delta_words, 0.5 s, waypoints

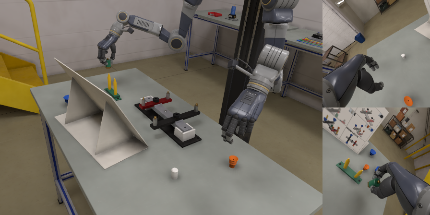R -256 490 1312, 0 100 0, -73 0 -68, 19, tips 16 29 124, 24 62 125, 7 64 125, -10 41 57, -22 41 51. L 233 439 627, 0 100 0, 68 0 74, 44, tips 15 -17 124, 23 -76 126, 6 -76 125, -10 -40 66, -21 -39 59. Base. Camera 635, 2 50 87, 100 -5 0

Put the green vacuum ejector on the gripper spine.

R right 77 up 4 near 86 ccw 35 close 15t501521493i499492497m499488495r499502498l500500500 L right 0 tipaway 0 open 1t500499500i500500500m500499500r500500500l500500499 B500500500
